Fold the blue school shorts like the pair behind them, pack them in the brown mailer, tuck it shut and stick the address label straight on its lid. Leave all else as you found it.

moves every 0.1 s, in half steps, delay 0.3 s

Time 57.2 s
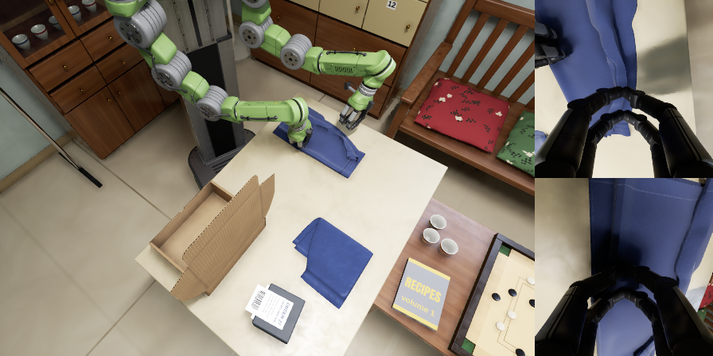C559 R530745441519594527552467579000t518495646i518506647m482506646r482495646e446701449 L574733449474595484579531553000t518503646i518493646m482495647r482505646e522685496

L481506442500512500500
L482510441498512499500
L484516444498512499500
L490518451498512499500
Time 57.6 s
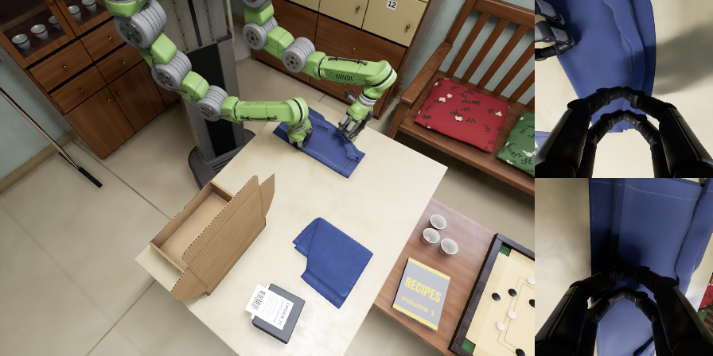C559 R530745441519594527552467579000t518495646i518506647m482506646r482495646e446701449 L571733438473595486583531546000t518503646i518493646m482495647r482505646e524684491

L495522463498512499500
L499528477498508499500
L504534488
L505530496
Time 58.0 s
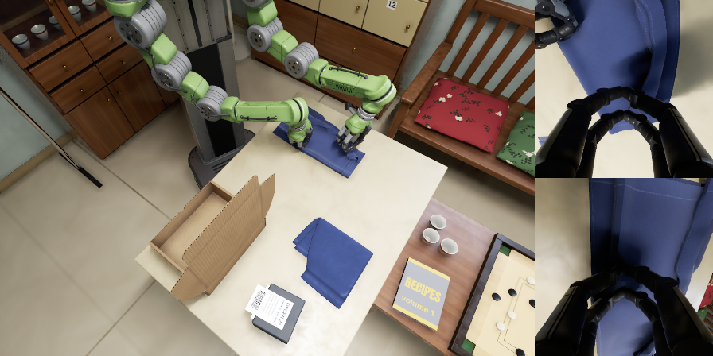C559 R530745441519594527552467579000t518495646i518506647m482506646r482495646e446702450 L569737426471595488587531538000t518503646i518493646m482495647r482505646e526684484

L504524500
L504514502
L505506503
L511500506
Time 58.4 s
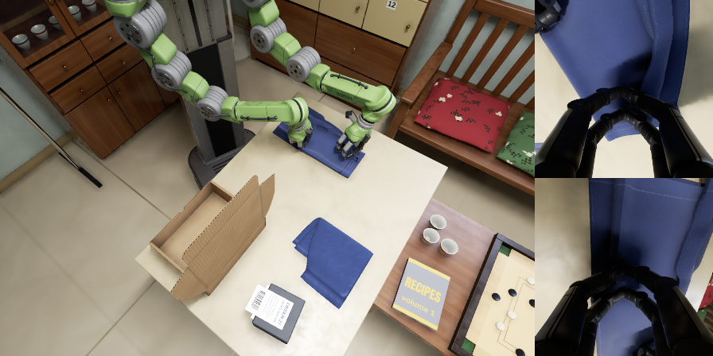C559 R530745441519594527552467579000t518495646i518506647m482506646r482495646e446702450 L570744424471595488588531536000t518503646i518493646m482495647r482505646e528686481

L514500507
L518500509
L519498510
L519498510
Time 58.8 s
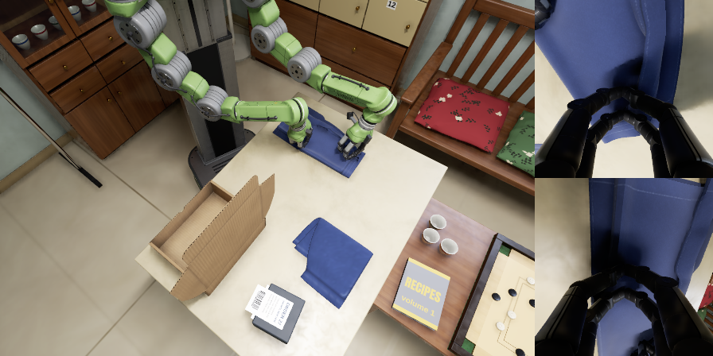C559 R530745441519594527552467579000t518495646i518506647m482506646r482495646e446702450 L572745424471595488588531536000t518503646i518493646m482495647r482505646e529687481

L521498511
L519500510
L520500509
L520500509
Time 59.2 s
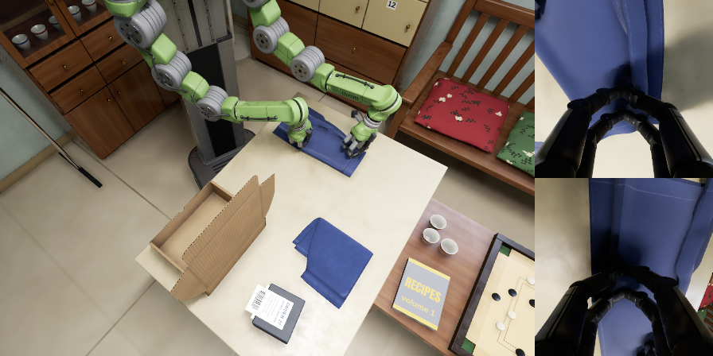C559 R530745441519594527552467579000t518495646i518506647m482506646r482495646e446702450 L577745426471595488588531536000t518503646i518493646m482495647r482505646e532686481

L521500511
L521500511
L520498509
L520498509
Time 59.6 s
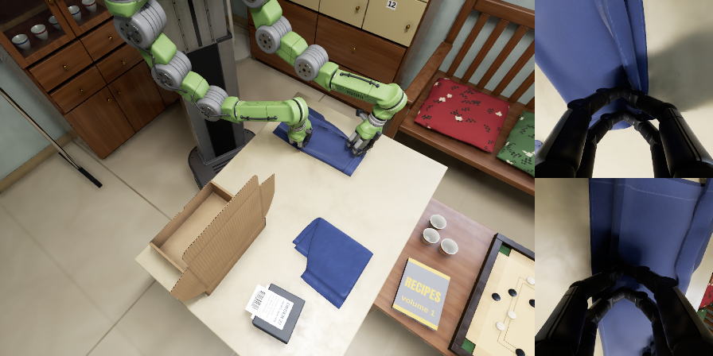C559 R530745441520594527552467579000t518495646i518506647m482506646r482495646e446702450 L581745428471595488588531536000t518503646i518493646m482495647r482505646e535684481

L520500509
L519500508
L520496506
L520494509
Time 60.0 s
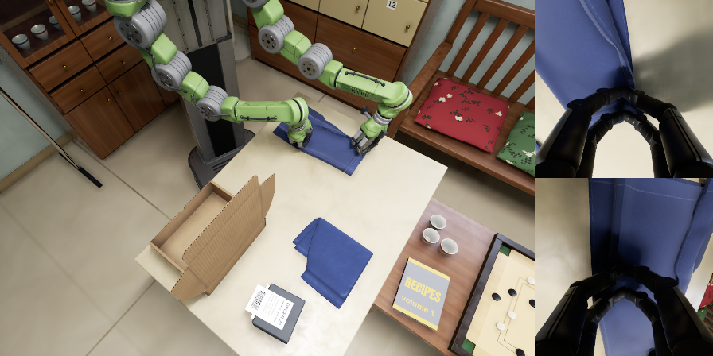C559 R530745441519594527552467579000t518495646i518506647m482506646r482495646e446702450 L586745430471595488588531536000t518503646i518493646m482495647r482505646e538683481

L519492510
L518488509
L516482508
L514472507
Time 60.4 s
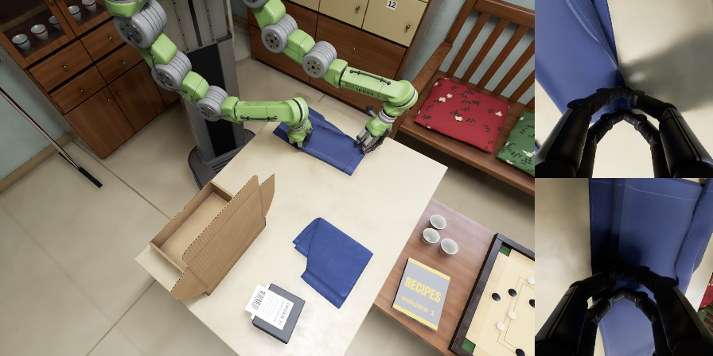C559 R530745441519594527552467579000t518495646i518506647m482506646r482495646e446702450 L591745432471595488588531536000t518503646i518493646m482495647r482505646e542681480

L510464507
L507458504
L504458502
L501472503
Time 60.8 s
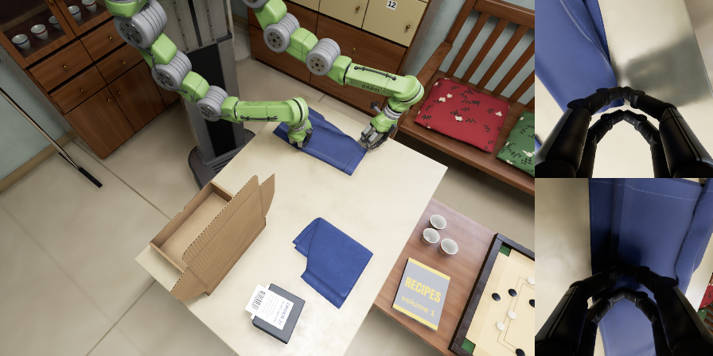C559 R530745441519594527552467579000t518495646i518506647m482506646r482495646e446702450 L594741433471595488588531536000t518503646i518493646m482495647r482505646e544678481

hold
hold
hold
R496490503
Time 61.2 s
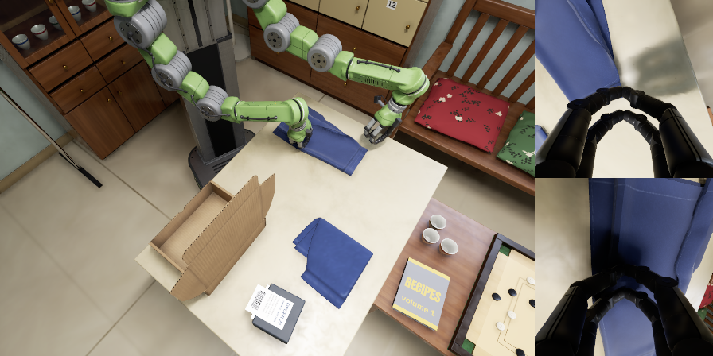C559 R530745441519594527552467579000t518495646i518506647m482506646r482495646e446702450 L595734434472595488588531536000t518503646i518493646m482495647r482505646e545674481

R495474504
R494460508501500498500
R493456514503502499500
R488458532503502499500
R485464549
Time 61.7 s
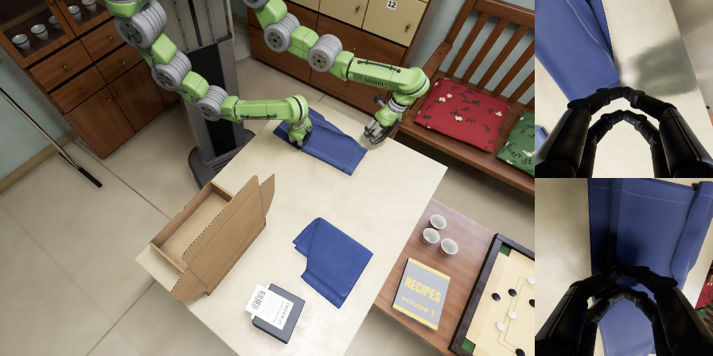C559 R529742442520594527552467579000t518495647i518506647m482506646r482495646e446701450 L596734434471595488588531536000t518503646i518493646m482495647r482505646e545674481

R486472561501502498500
R486480565503502499500
R487490563503502499500
R485496562503502499500
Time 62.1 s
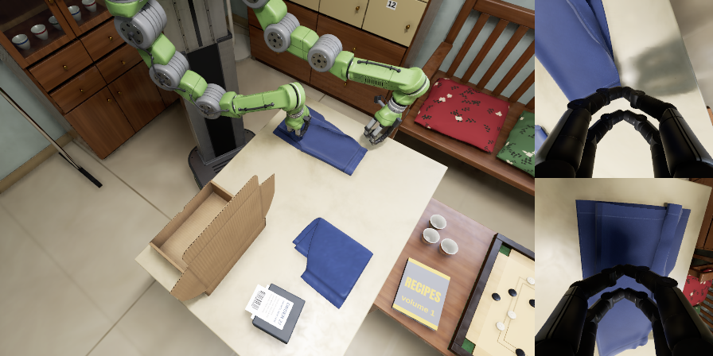C559 R527734449521594528553465578000t518495647i518506647m482506646r482495646e445701452 L595734434471595488588531536000t518503646i518493646m482495647r482505646e545674481

R487500559503504499500
R487502554503504499500
R489504542
R491504529503502499500
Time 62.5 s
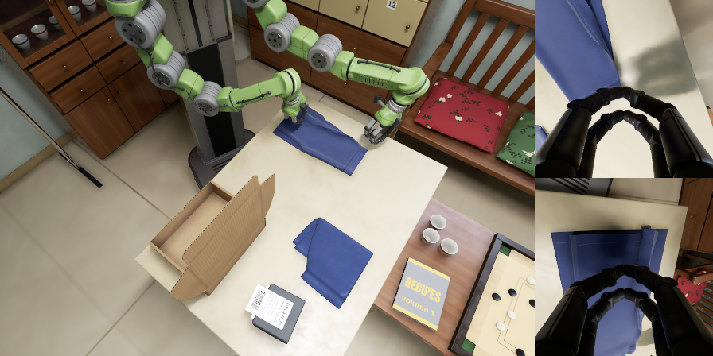C559 R525732462522593529554464576000t518495647i518506647m482506646r482495646e442703457 L595734434471595488588531536000t518503646i518493646m482495647r482505646e545674481

R494502515
hold
hold
R503502499 L498496504498498504500
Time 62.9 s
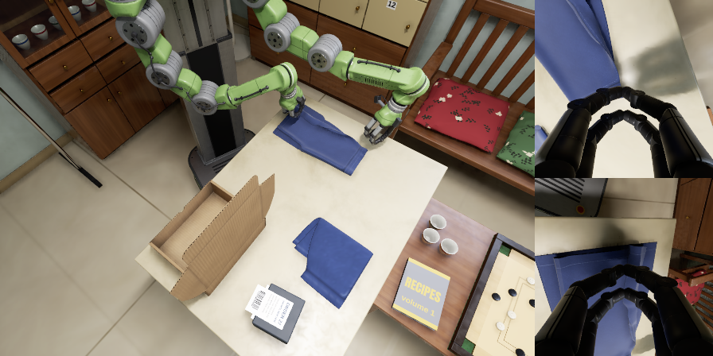C559 R523733470523593529556463574000t518495647i518506647m482506646r482495646e439705460 L595734434471595488588531536000t518503646i518493646m482495647r482505646e545674481

R509506500500502500500 L500492509495492509500
R513512500500506500500 L501490514493488514500
R517516502498506499500 L501490519491484518500
R516516504498506499500 L501490523489482521500
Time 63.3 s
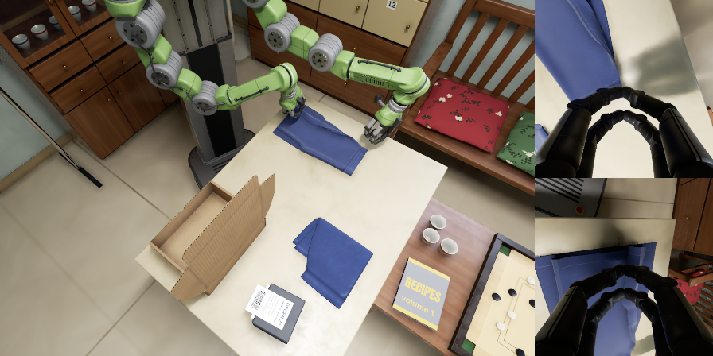C559 R524734470523593530556462574000t518495647i518506647m482506646r482495646e439705460 L595734434470594487587533537000t518503646i518493646m482495647r482505646e546674481

R514514503500508500500 L502488526489482521500
R512516502500508500500 L503486529487482520500
R510514503 L502484530487482520500
R508514502 L502482535488482519500
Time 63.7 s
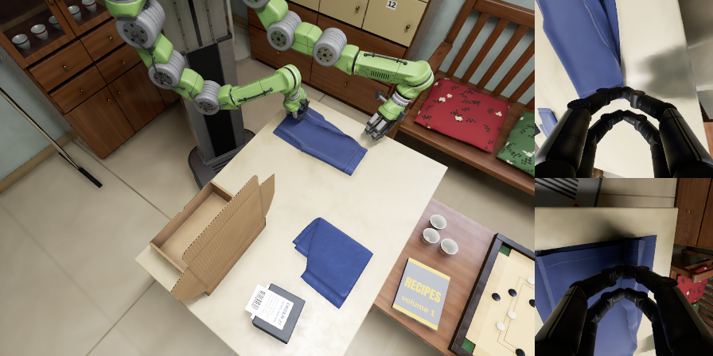C559 R528737471524593528559463572000t518495647i518506647m482506646r482495646e441705461 L596732438460588476577547544000t518503646i518493646m482495647r482505646e549671485

R507516504500502500500 L501480537486482518500e511500535
R507514504 L502482539486482518500e507508538
R505512503 L502482539487482516500e506506535
R504508502 L501482532489486512500e506500528
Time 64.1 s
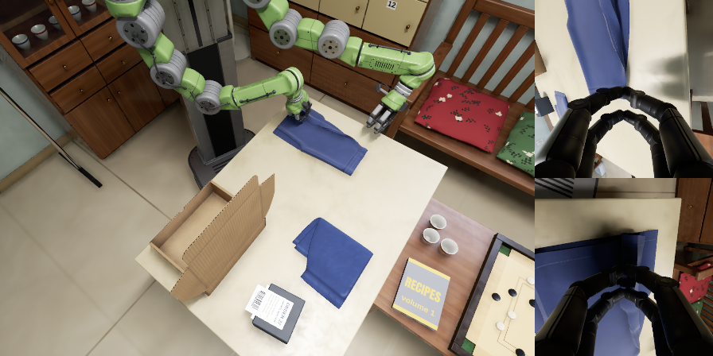C559 R530741471525593527561463570000t518495647i518506647m482506646r482495646e442705461 L597729444452580463563561548000t518503646i518493646m482495647r482505646e553668491

R501508503 L499488522494490508500e504500518
R500508504 L498492512e504500509
R502506505e502498501 L498496504499500502500e505500503
R504504509
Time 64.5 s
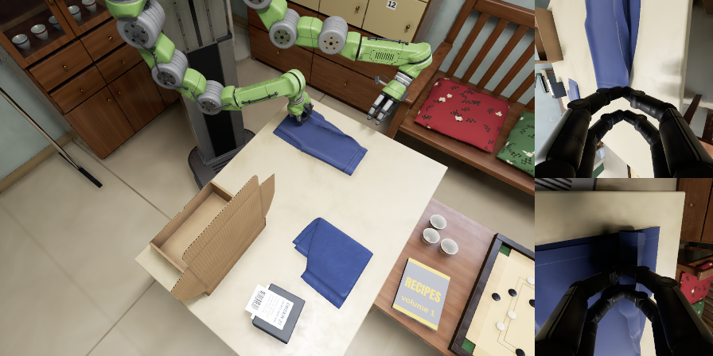C559 R532743472525593527562463570000t518495647i518506647m482506646r482495646e442706461 L597726450450571450551571549000t518503646i518493646m482495647r482505646e553670498

R508502515
R512498520
R514498521
R515498519
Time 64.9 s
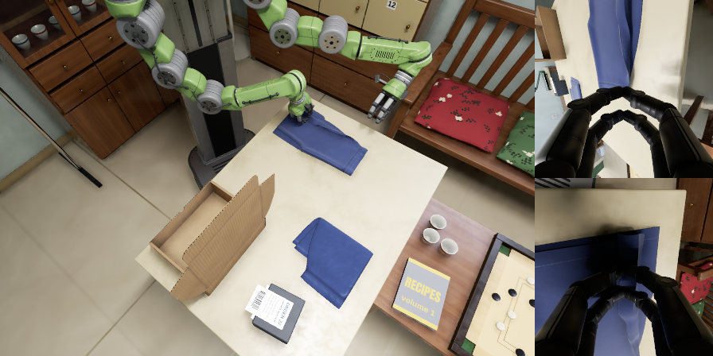C559 R533745473525593527562463570000t518495647i518506647m482506646r482495646e443706461 L598725451449570449550572549000t518503646i518493646m482495647r482505646e554670499

R515500519
R514498521
R512498520
R513500518
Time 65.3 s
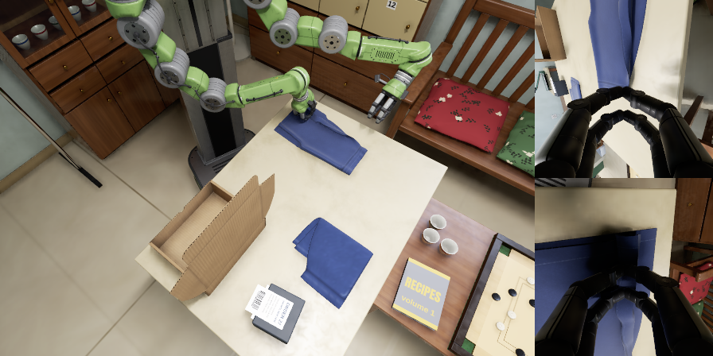C559 R536745477525593527562463570000t518495647i518506647m482506646r482495646e446704463 L598725451449570450550572549000t518503646i518493646m482495647r482505646e554670499

R513500518
R513498518
R513496518
R512498520
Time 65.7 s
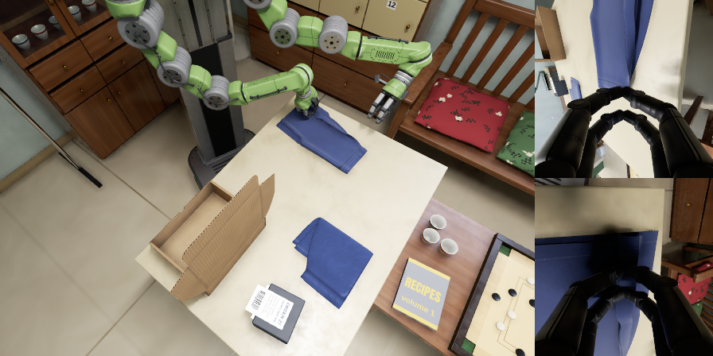C559 R540745481525593527562463570000t518495647i518506647m482506646r482495646e449703464 L598725451449570450550572549000t518503646i518493646m482495647r482505646e554670499

R512498520
R512498520
R510498519
R511496517
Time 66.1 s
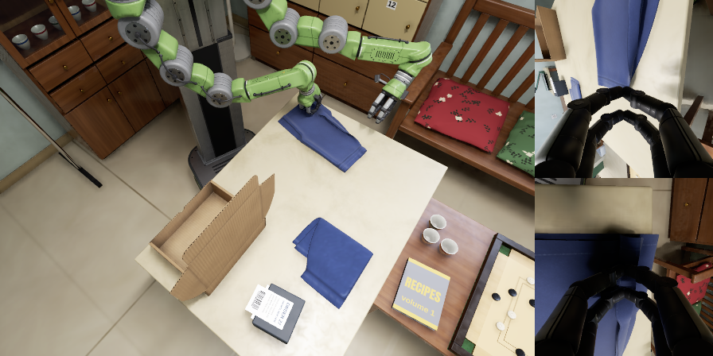C559 R543745485525593527562463570000t518495647i518506647m482506646r482495646e451701466 L598725451449570450550572549000t518503646i518493646m482495647r482505646e554670499

R509490516
R509482516
R509476514
R505470507
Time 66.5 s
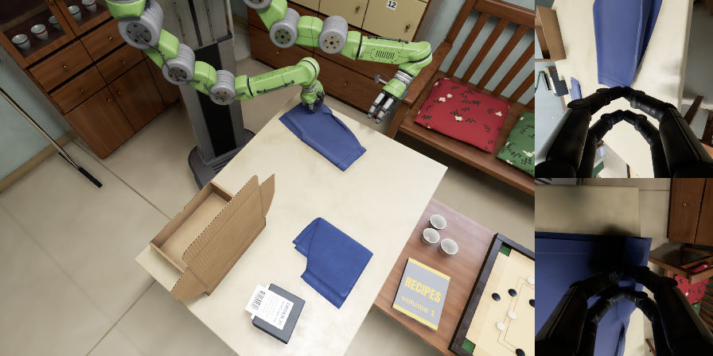C559 R546744489525593527562463570000t518495647i518506647m482506646r482495646e454700467 L598725451449570450550572549000t518503646i518493646m482495647r482505646e554670499

R499464502
R490462493
R485468485
R489480487
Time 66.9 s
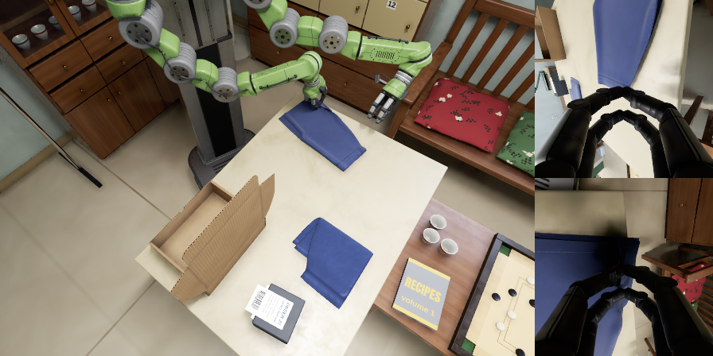C559 R548739491525593527562463570000t518495647i518506647m482506646r482495646e457697468 L598725451449570450550572549000t518503646i518493646m482495647r482505646e554670499

hold
hold
hold
hold
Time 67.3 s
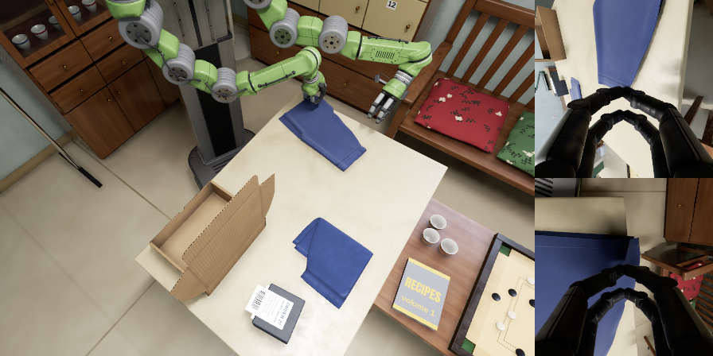C559 R546734489525593527562463570000t518495647i518506647m482506646r482495646e456697467 L598725451449570450550572549000t518503646i518493646m482495647r482505646e554670499

hold
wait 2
R491496491498494499500t500508495i500485492m500487493r500513493 L494496503502506496500t500492495i500514493m500514492r500487493
R486494479497486501500t500493500i500502498m500504499r500496499 L492496507504512493500t500508500i500498498m500497498r500504499
R478494468495478502500t500476501i500524500m500524501r500475501 L489498508504522488500t500527501i500477501m500475501r500524501
